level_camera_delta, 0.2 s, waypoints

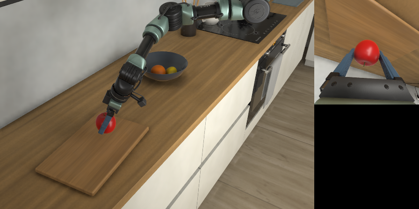R -186 736 959, -43 90 11, -11 7 -99, 70. Camera 845, 0 56 83, 100 0 0

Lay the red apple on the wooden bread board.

R481504453503485506495
